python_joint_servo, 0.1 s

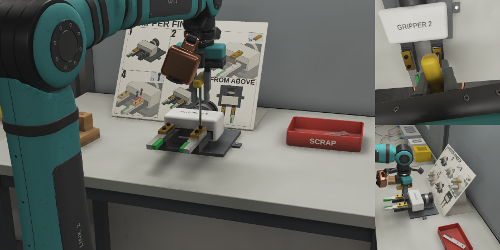R joints 11 -8 104 0 85 167, 563 -94 153, 0 0 -100, 5 -100 0, 17. Base. Camera -666 -395 536, 91 25 -34, 26 -97 -2
arm.servo_j([0.184, -0.145, 1.810, -0.002, 1.477, 2.910])
arm.gripper.move(0.017)
base.move(0.000, 0.000, 0.000)

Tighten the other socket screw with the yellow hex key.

arm.servo_j([0.184, -0.145, 1.804, -0.002, 1.480, 2.931])
arm.gripper.move(0.000)
